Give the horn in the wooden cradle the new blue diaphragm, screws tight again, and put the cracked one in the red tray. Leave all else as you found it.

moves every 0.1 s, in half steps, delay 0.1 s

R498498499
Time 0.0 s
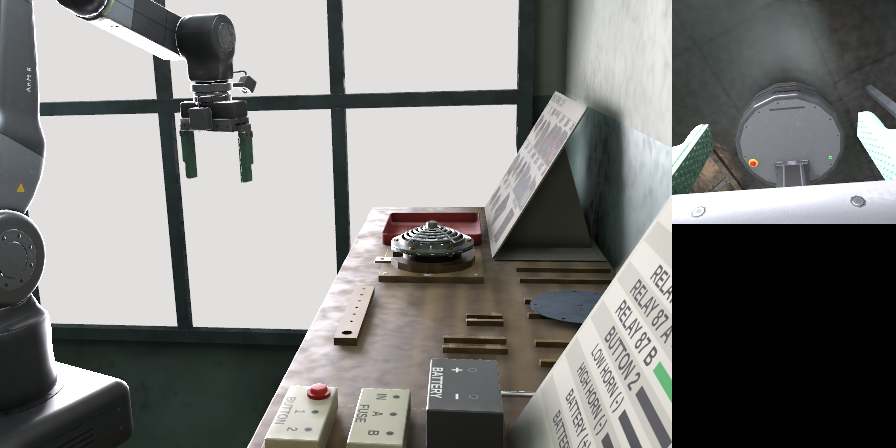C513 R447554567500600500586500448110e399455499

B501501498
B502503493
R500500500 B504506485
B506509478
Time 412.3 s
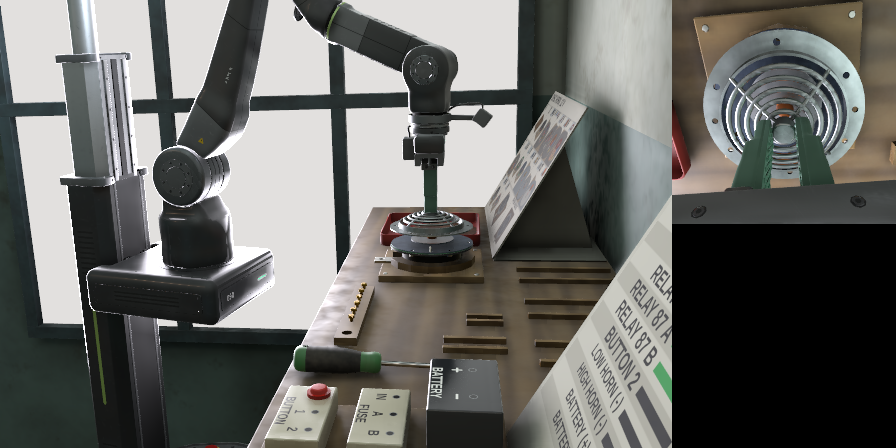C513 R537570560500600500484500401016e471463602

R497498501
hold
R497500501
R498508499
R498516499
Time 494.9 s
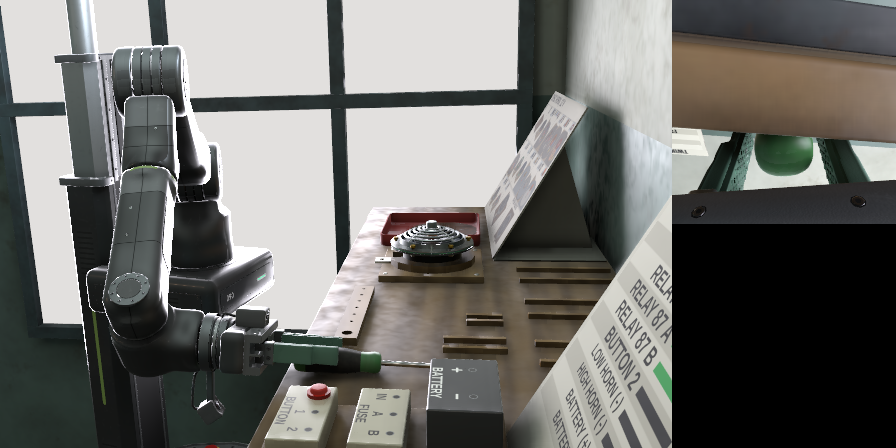C513 R498590458599507490508519598047e434512522

R501502503498502499460
R498498503500502500460
R499498502500500500490
R499498502500500500490
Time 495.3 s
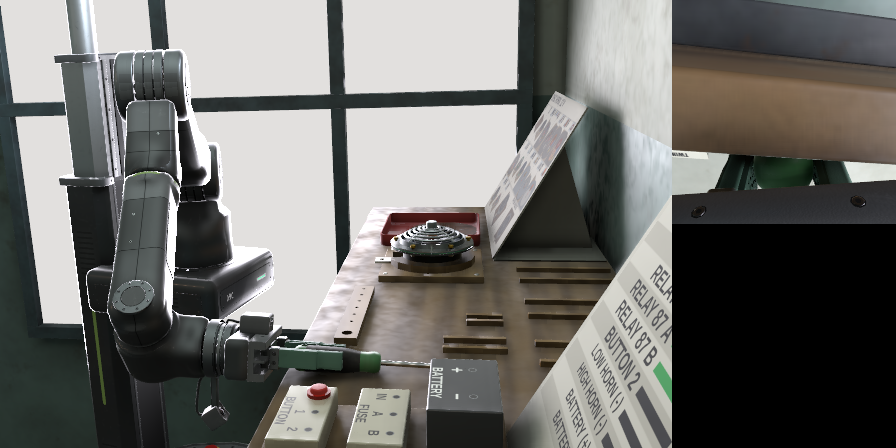C513 R498591458599507490509520598031e434512522

R499498502500500500490
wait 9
R499474502
R497448501494498501500
R498436496470484511500
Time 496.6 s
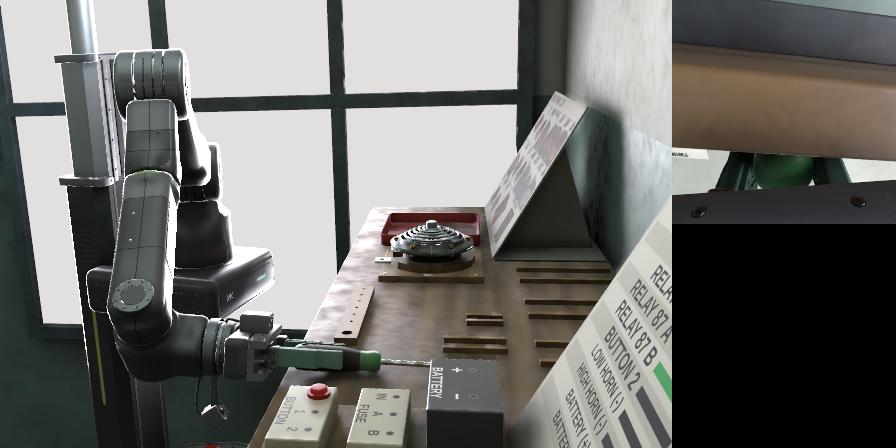C513 R498587457599507490509520598031e434508524

R497438493446468518500
R499438502433460519500
R500438514431458515500
R505438525432456511500
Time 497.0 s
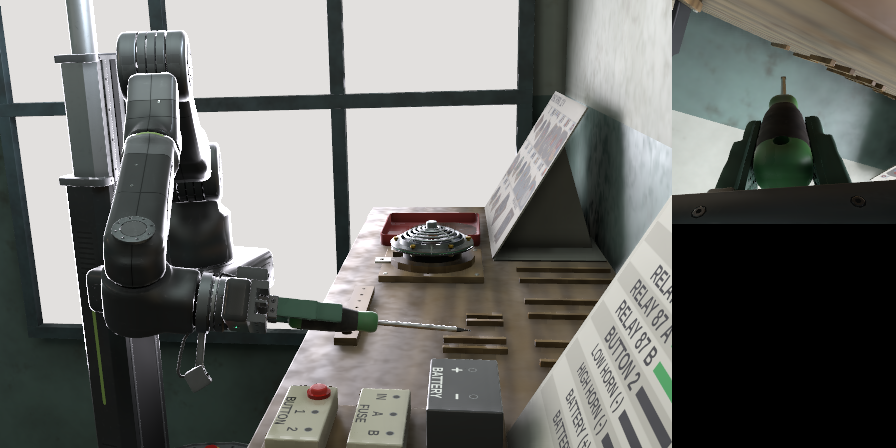C513 R498574457598519509482557580031e435503527

R506442533431454508500
R507444539432454507500
R508448542434452503500
R513448545437448500500
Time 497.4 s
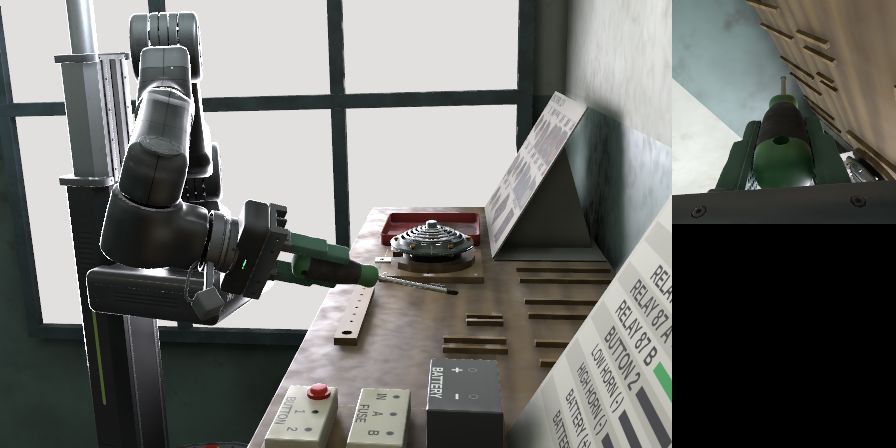C513 R499561464589535528457585530031e440496532

R513448548436446497500
R515450552437446496500
R518452551440444495500
R518458551442442492500
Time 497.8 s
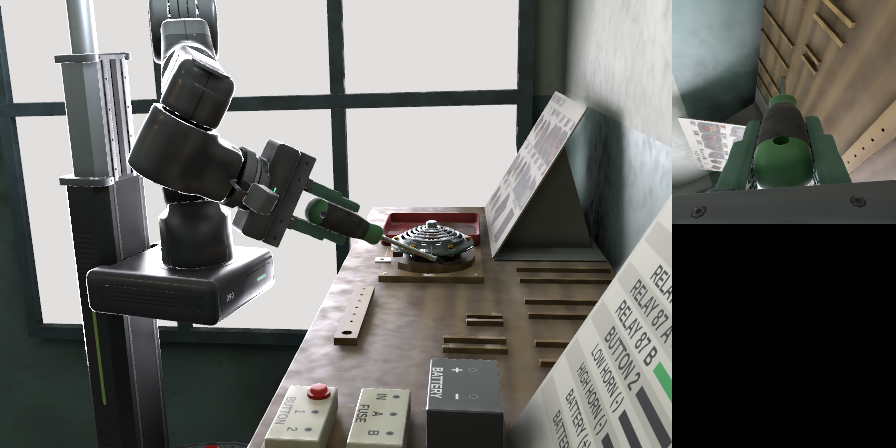C513 R502551475576551542460586468031e446489540

R520462553444440490500
R520464553446438490500
R521468554449436489500
R523472555450436487500
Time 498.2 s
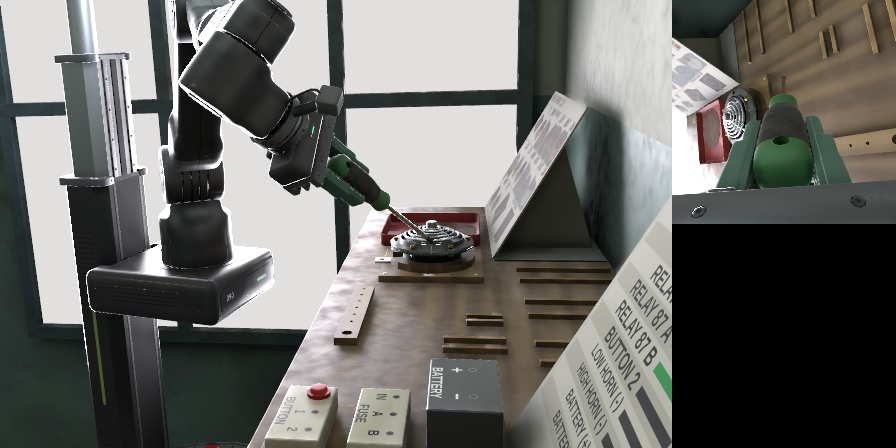C513 R507543486558565549492564424031e452483548

R523472555451434486500
R523474558454432485500
R523476558456430486500
R523478562459430486500
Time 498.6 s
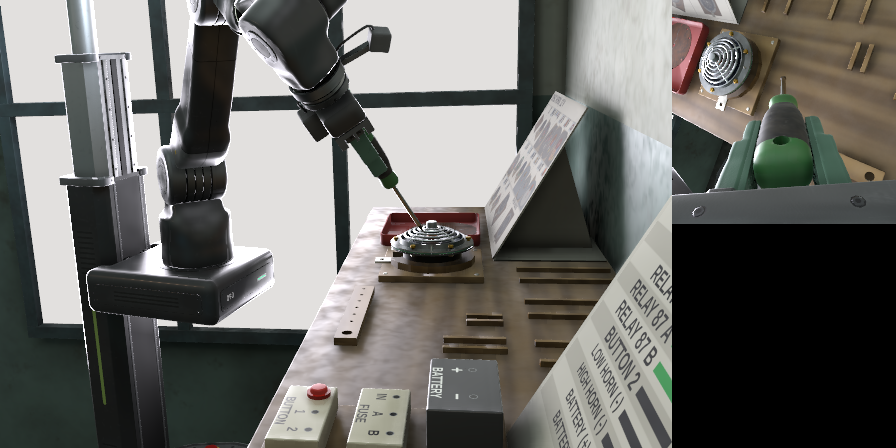C513 R512537498541578548541531414031e458476559

R523480565460430487500
R521482568462428488500
R518482569465426488500
R518486573466426489500
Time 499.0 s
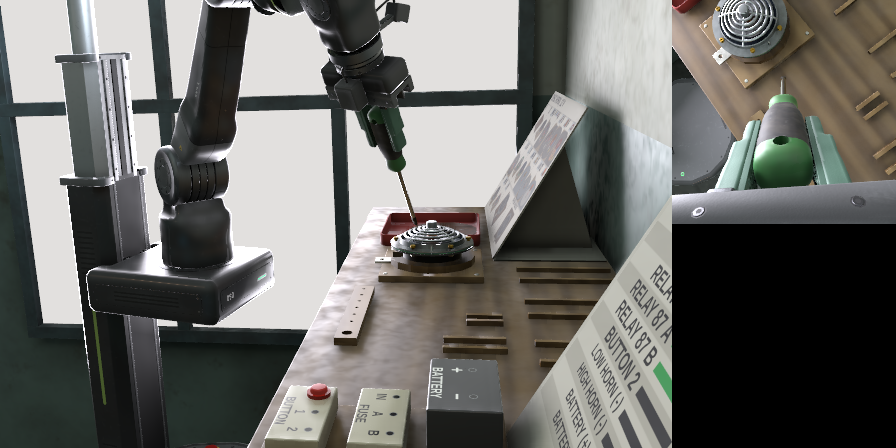C513 R517534512524588540583503445031e461468572

R517490577466426489500
R515492581468424490500
R510494585470422494500
R509498589472422495500
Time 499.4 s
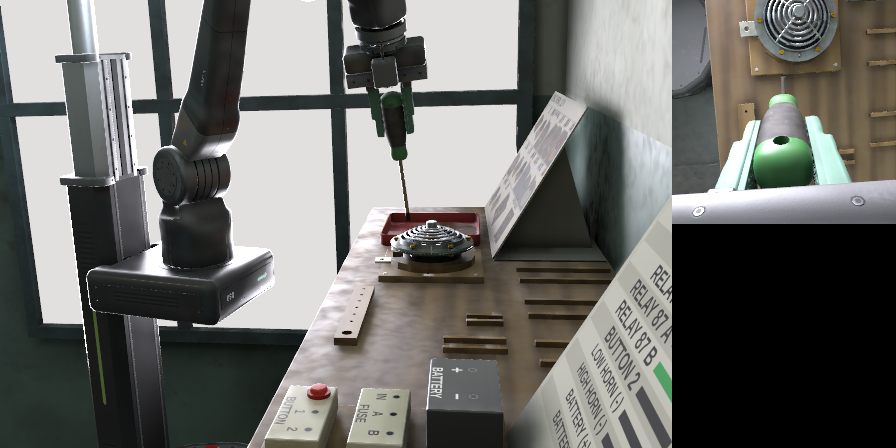C513 R520532529511596527599488501031e459461589

R508500593472424495500
R504506600473424496500
R501510603476424500500
R499512592480436501500
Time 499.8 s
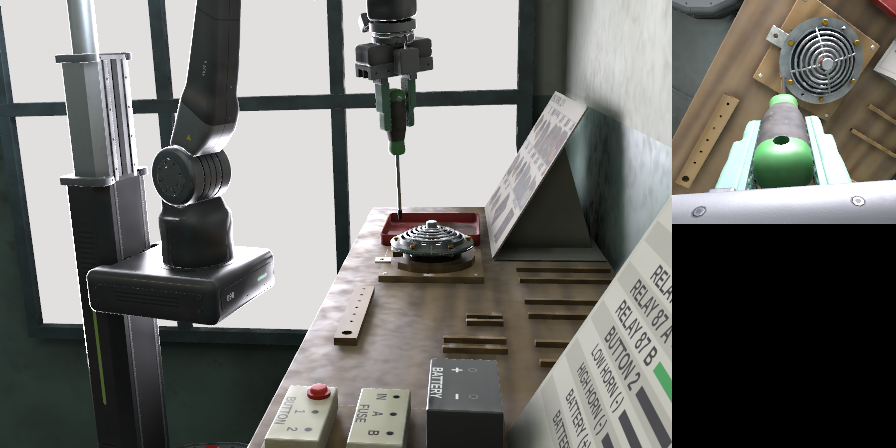C513 R522533550502600509580493559031e451455605

R499514575486452500500
R498514542493474500500
R498512513497492501500
R497508501
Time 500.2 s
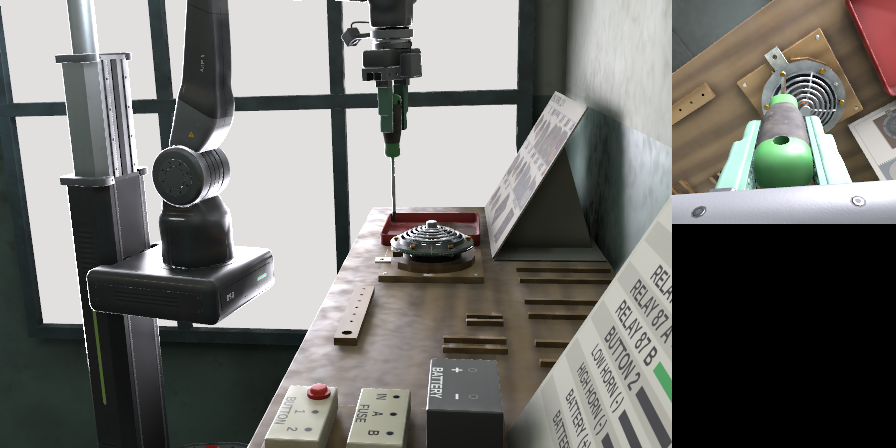C513 R522537563500600500559500581031e447454611

hold
hold
hold
R501506498
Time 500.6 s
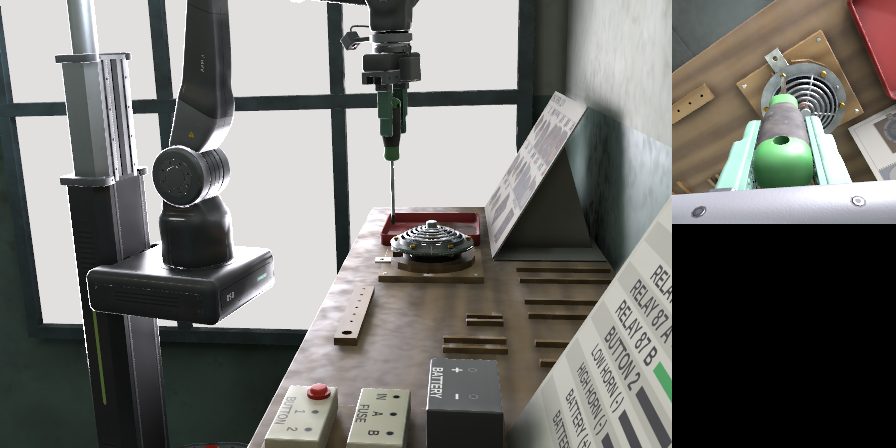C513 R522537563500600500559500581031e447454611

R502514497
R502516494
R501514496
R499512497
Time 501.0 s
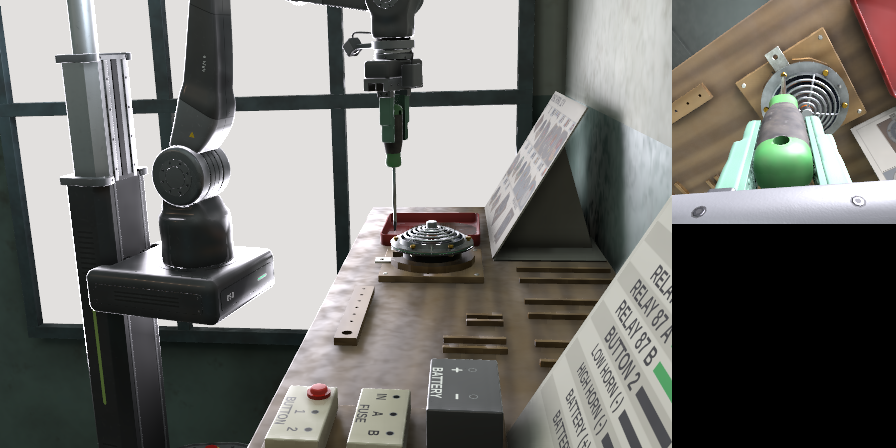C513 R522541561500600500559500581031e449454610

R500508500
R499506502
R499506502
hold
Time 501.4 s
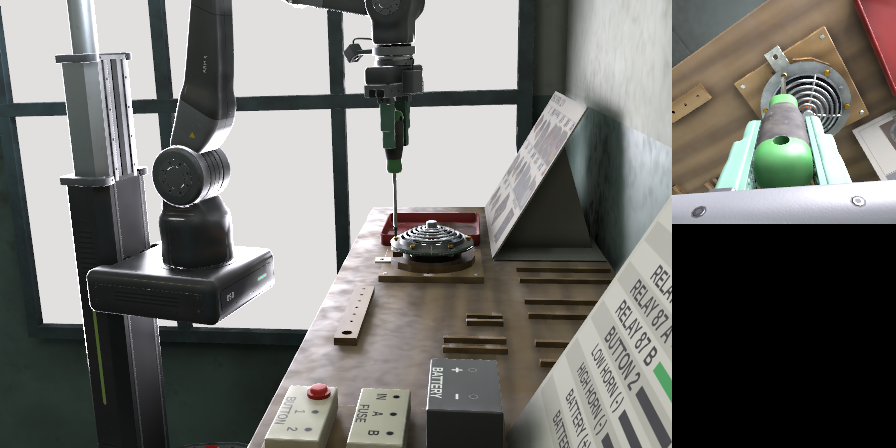C513 R523543561500600500559500581031e449454609

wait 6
R499496502
R499492502
R499498502
R496508502500508500500
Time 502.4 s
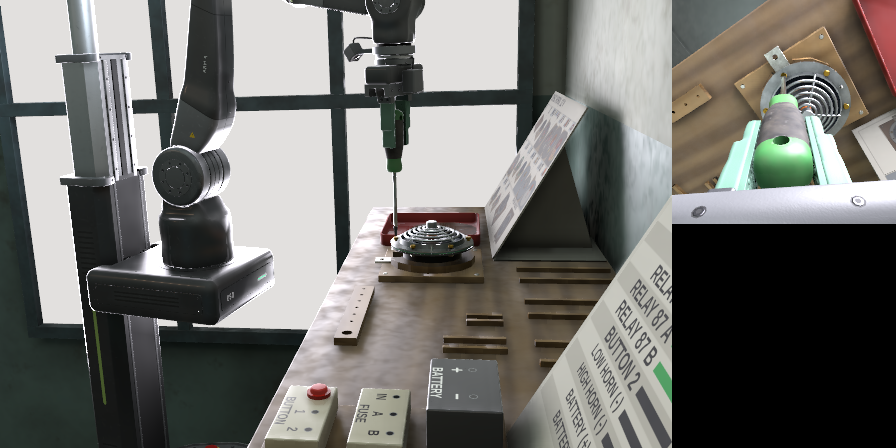C513 R523542561500600500559500581031e449454609

R497510501500546500500
R497508498500586500500
R497508498500604500500
R496506499500608500500
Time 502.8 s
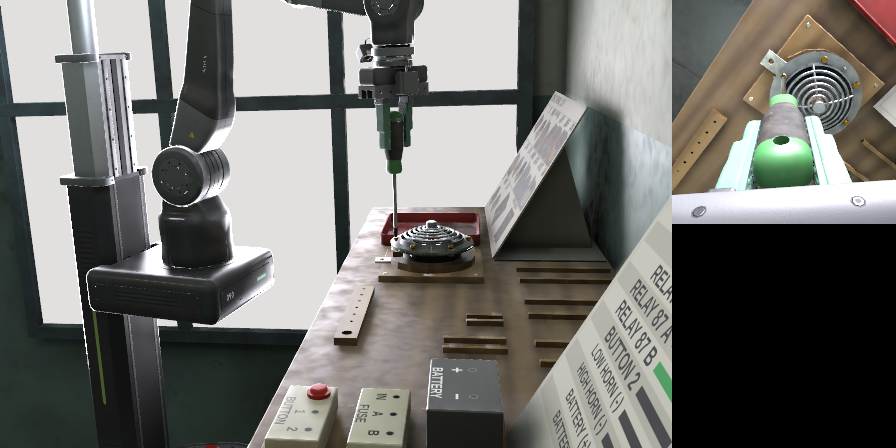C513 R522543561500600500592500538031e449454609

R493506500500608500500
R493506500500610500500
R494506501502610501500
R494506501501608503500
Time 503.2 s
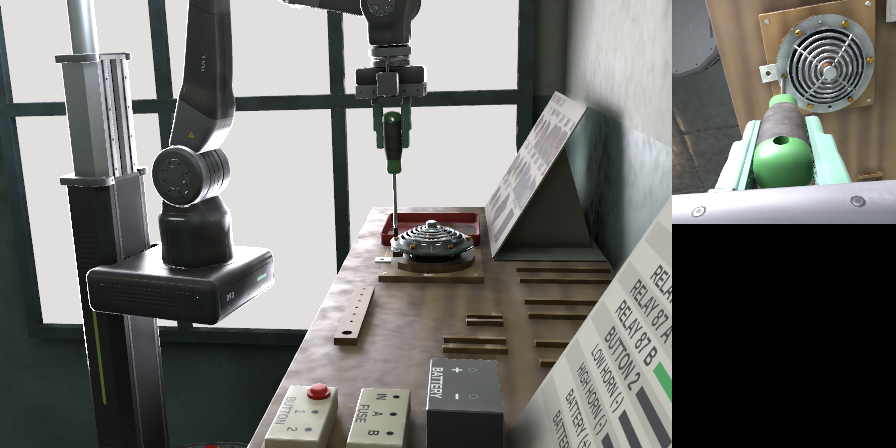C513 R521543561501600500591499458031e448454610

R495506504501608503500
R494506505501608503500
R494506505501608503500
R495506504502610501500
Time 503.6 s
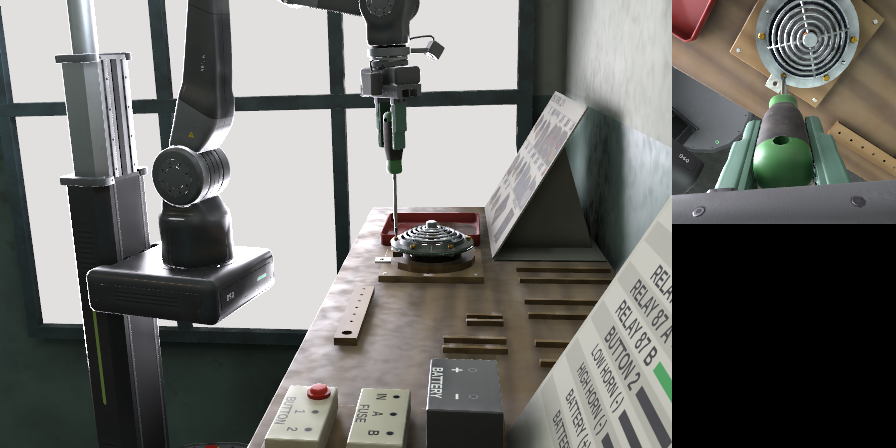C513 R521543562502600499530499405031e447454610

R497506505503610502500
R498506506503608502500
R498506506502608504500
R498506506502608501500
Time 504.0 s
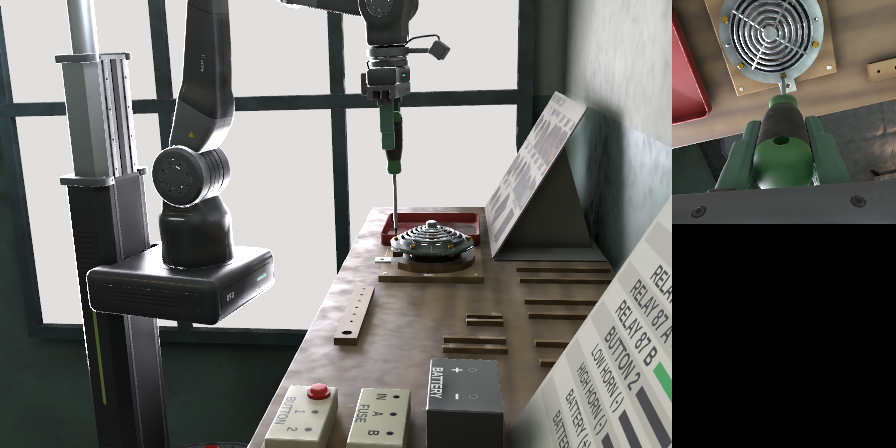C513 R521543563501600499450499413031e447454610

R499506504502608501500
R501506503503610502500
R501506503503610502500
R501506503503608499500
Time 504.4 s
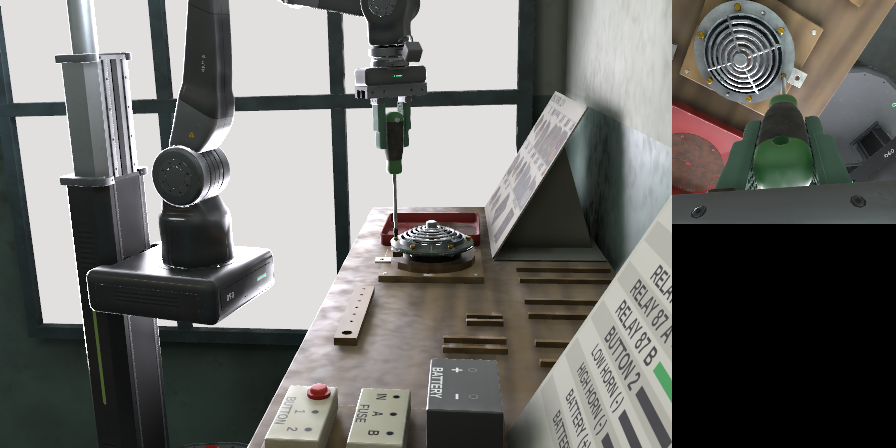C513 R522543563500600499402500478031e448454610

R501506503503608499500
R502506501503610499500
R502506501502610501500
R500506500503608499500
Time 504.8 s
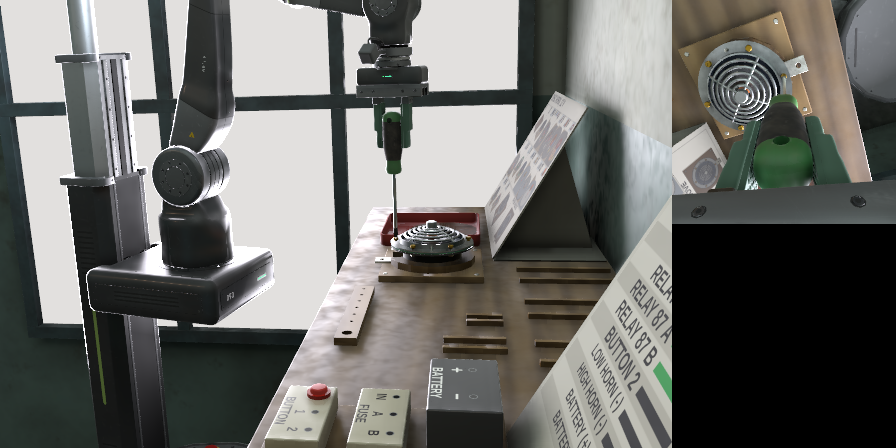C513 R522543563500600499418501557031e448454610

R500506500503608499500
R501506498503608499500
R499506497502608501500
R499506497502602501500
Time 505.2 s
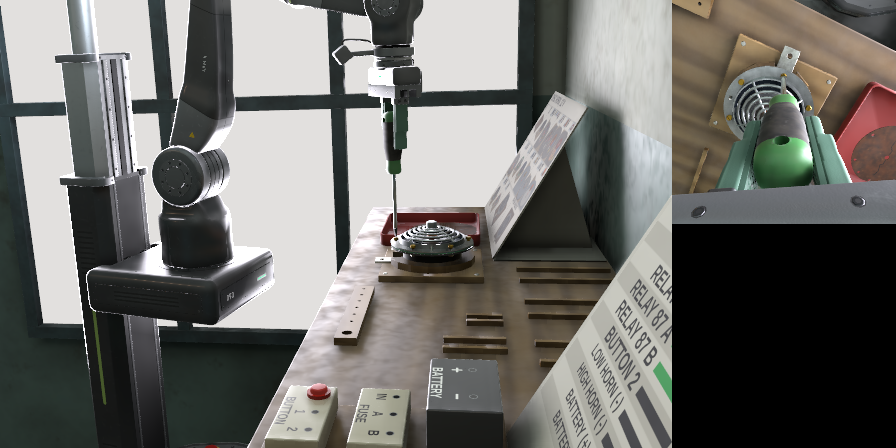C513 R523543562500600500486500599031e449454610

R498498499500564500500
R499492502500514500500
R498490503500458500500
R497492505500414500500
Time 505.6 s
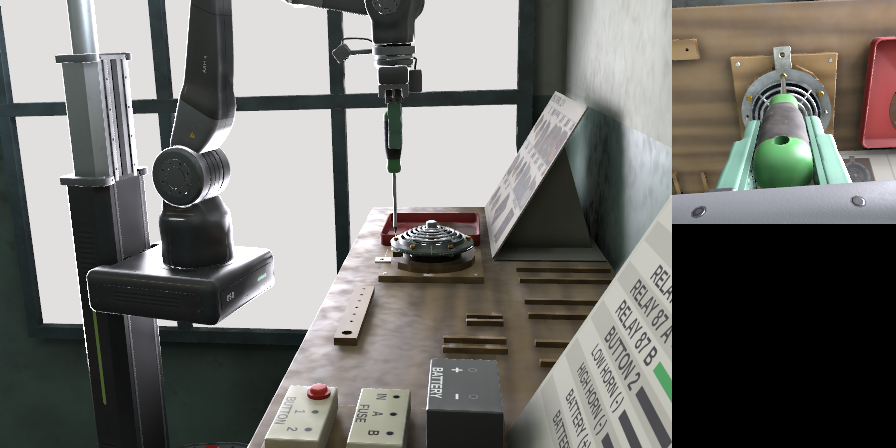C513 R523542562500600500499500600031e449454610

R497496505500396500500
R498498503500394500500
R496498502500394500500
R494498501500392500500
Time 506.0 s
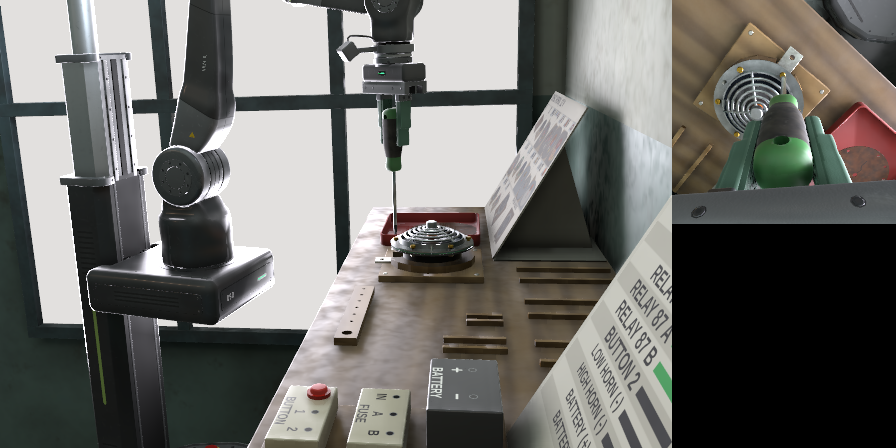C513 R522542563500600500427500568031e448454610

R494498501500392500500
R496500502500394500500
R496500502500394500500
R494498501500392500500
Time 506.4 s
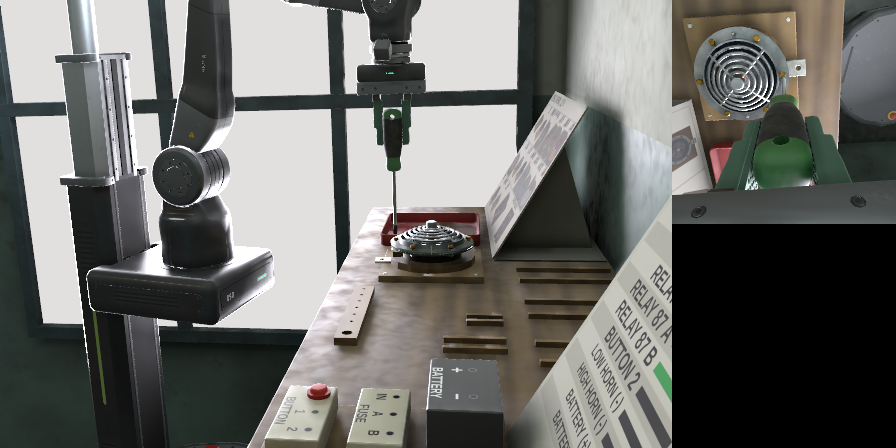C513 R522542563500600500400500493031e447454610

R494498501499392502500
R496498499499392502500
R496500499500392500500
R497500498500394500500
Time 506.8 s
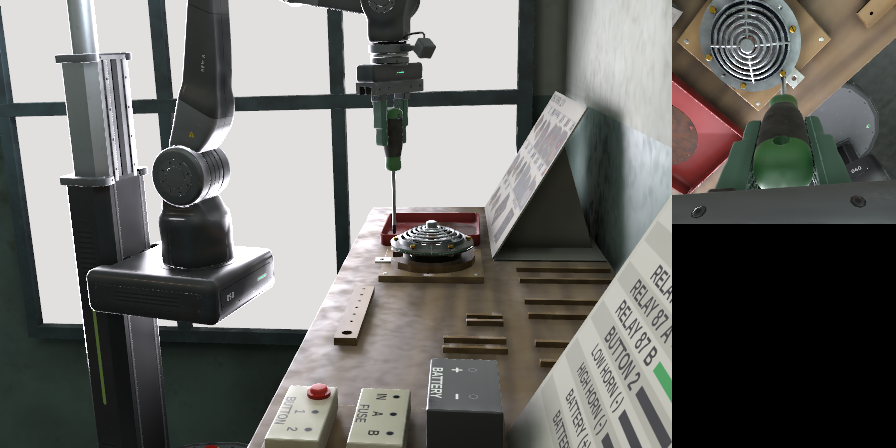C513 R521542563500600500438500421031e447454610

R497498498500394500500
R498498496500392500500
R499498497500392500500
R501498498499392502500
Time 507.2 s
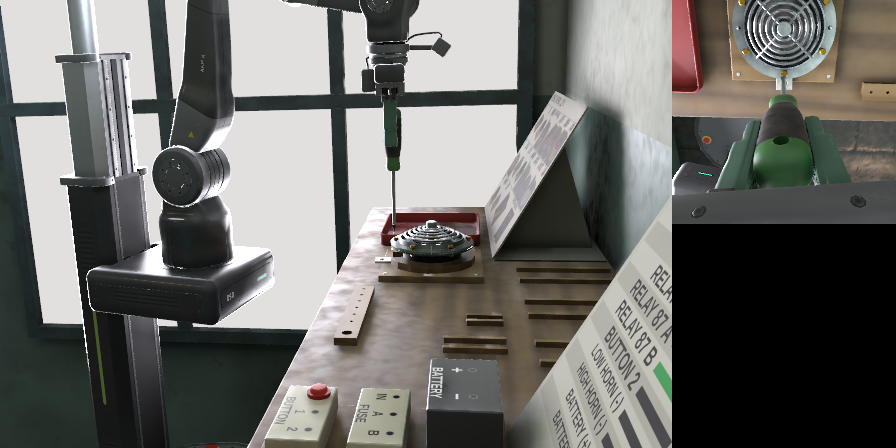C513 R521542562500600500516500401031e447454610

R501500498500392500500
R501500498500392500500
R501498498498392499500
R503498499498392499500
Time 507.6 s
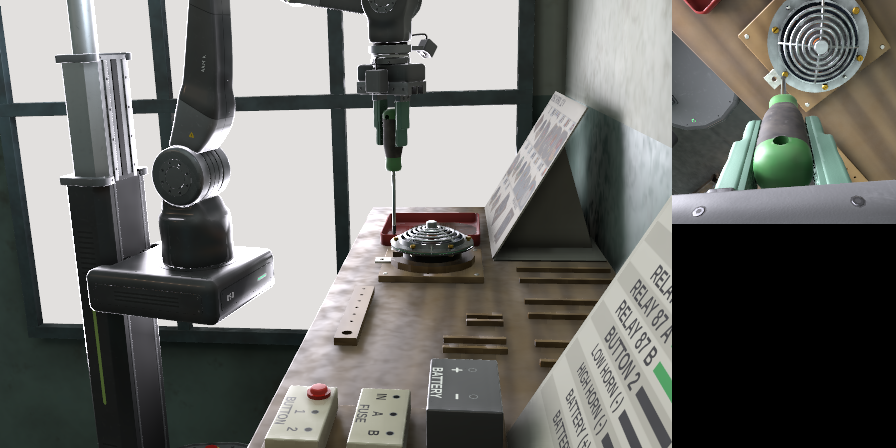C513 R521542562500600500584500445031e448454610

R503498499500394500500
R503498499500394500500
R502498501500392500500
R502498501500392500500
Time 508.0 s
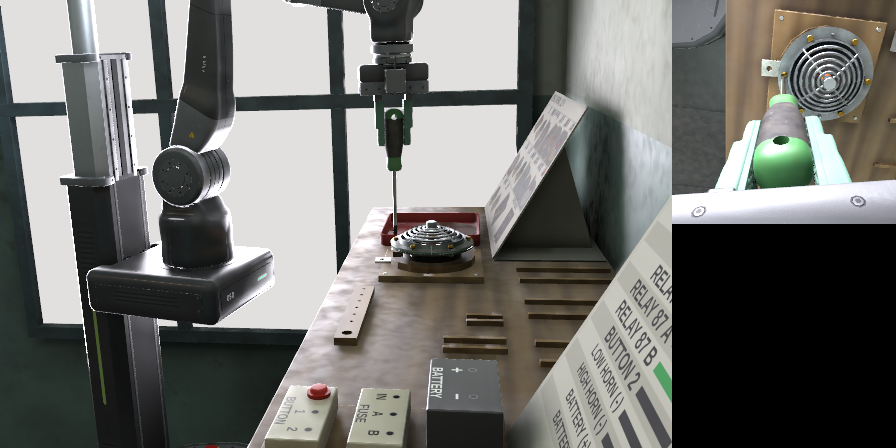C513 R522542561500600500597500524031e449454610

R501498503500392500500
R501500503500400500500
R501508503500438500500
R500514500500486500500
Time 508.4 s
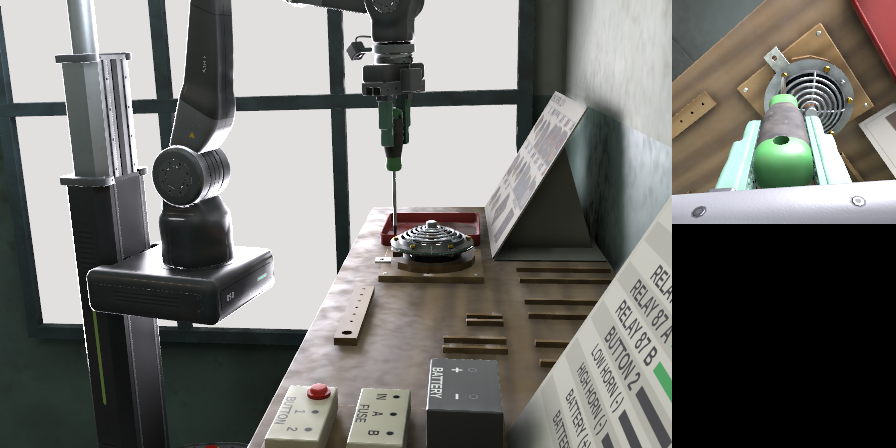C513 R522542561500600500560500580031e449454609

R498510499500544500500
R496508499500588500500
R496508499500606500500
R494508498500608500500
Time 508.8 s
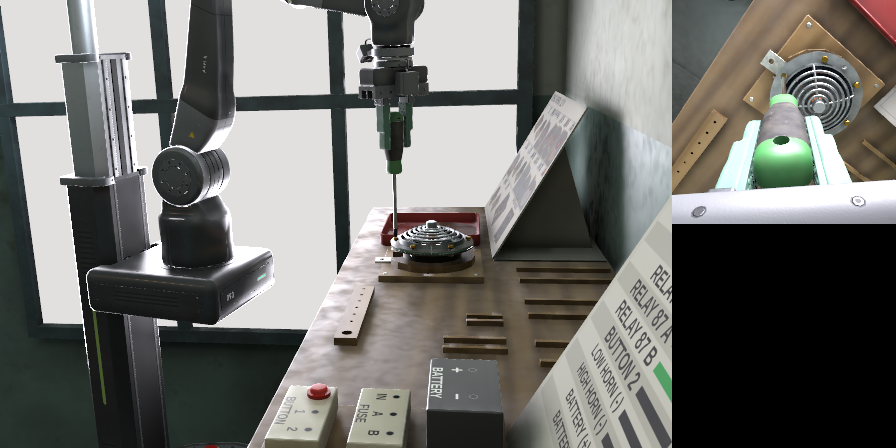C513 R522543561500600500592500538031e449454609

R496508499500610500500
R494508501500610500500
R494508501500610500500
R494508501500602500500
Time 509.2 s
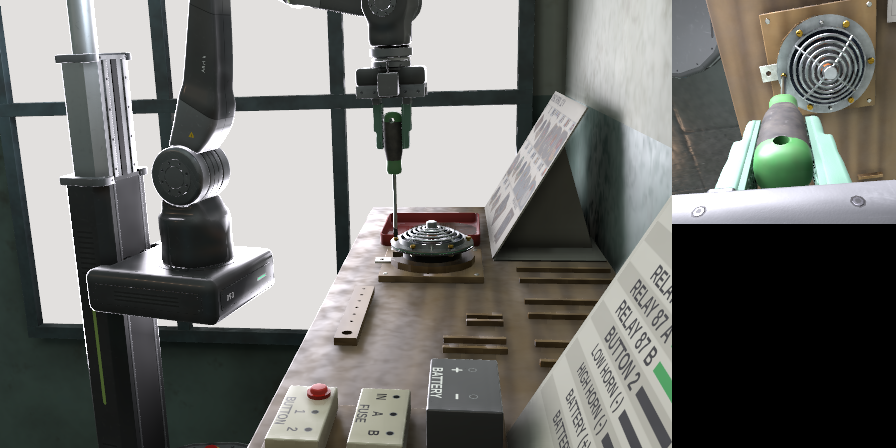C513 R521543561501600500591499458031e448454609

R494508501501564503500
R497508501501524503500
hold
hold
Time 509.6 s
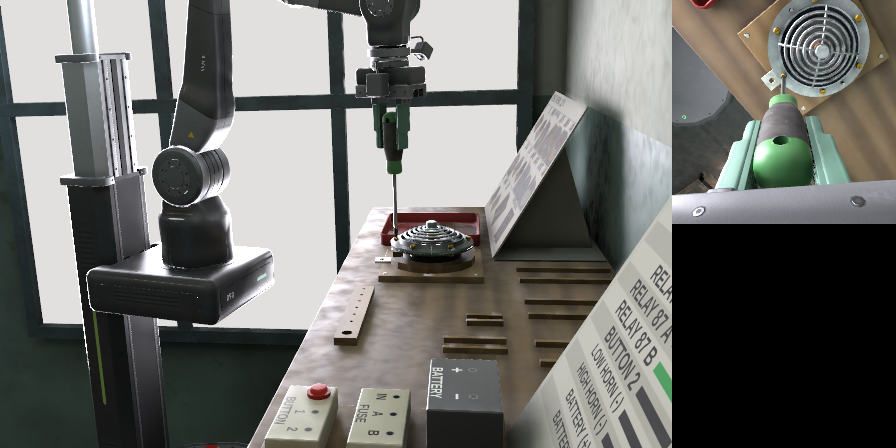C513 R521543561501600500575499434031e448454610

R496508502499546502500
R495508504499592502500
R495508504501608503500
R495508504502610501500
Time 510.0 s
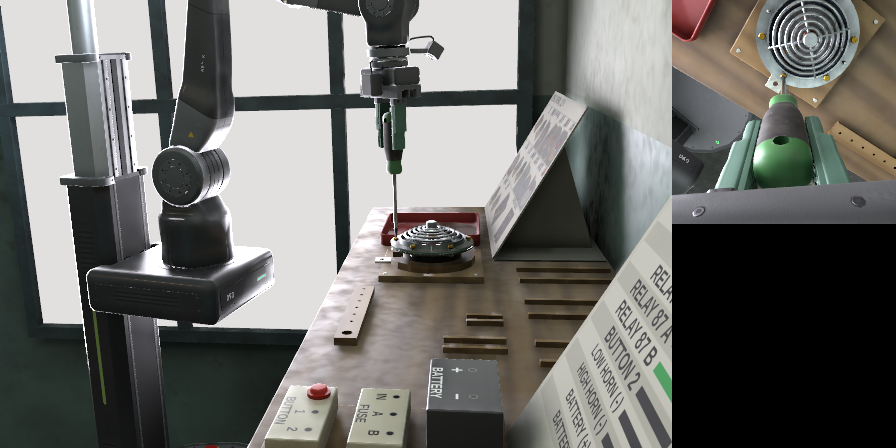C513 R521543562501600499530499405031e447454610

R497508505502610501500
R498508506501610503500
R499508504502610504500
R499508504503610502500
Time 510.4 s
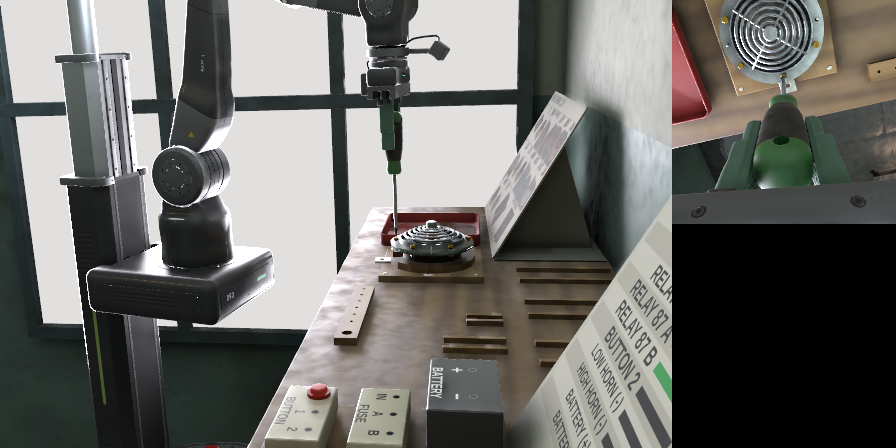C513 R521543563501600499450499413031e447454610

R499508504502610501500
R499508504502610501500
R501508503503610499500
R501508503504610501500
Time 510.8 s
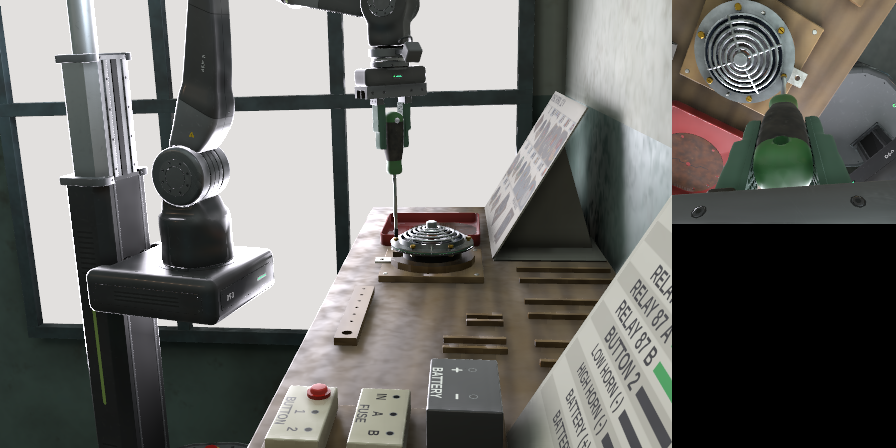C513 R522543563501600499402500478031e447454610

R502508501504610501500
R502508501502610501500
R502508501502610501500
R500508500503610499500
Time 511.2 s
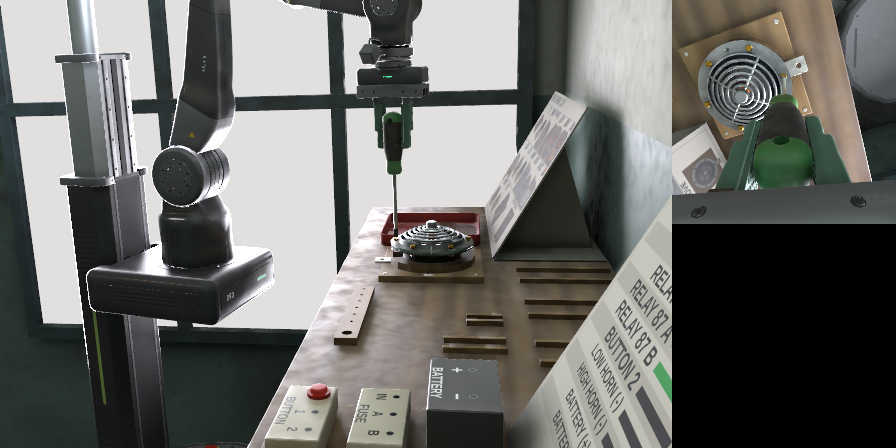C513 R523543563500600499418501557031e449454610

R500508500503610499500
R500508500503610499500
R499508497503610499500
R499508497503602499500
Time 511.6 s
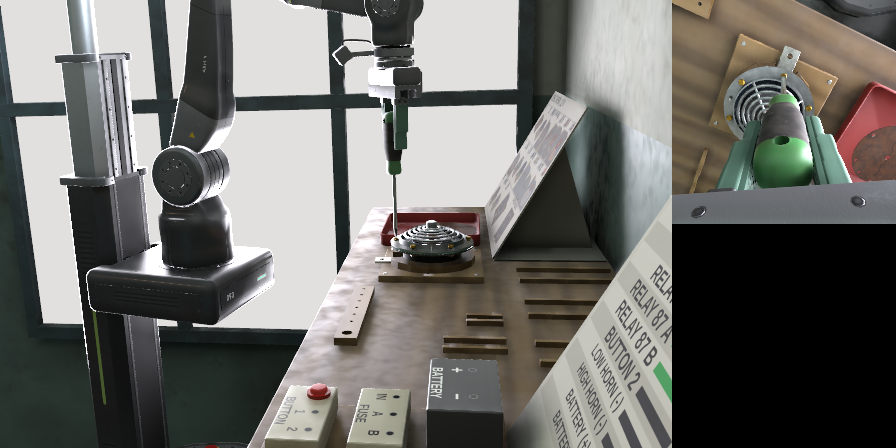C513 R523543562500600500486500599031e449454610

R498508499500564500500
R499508502500524500500
hold
hold
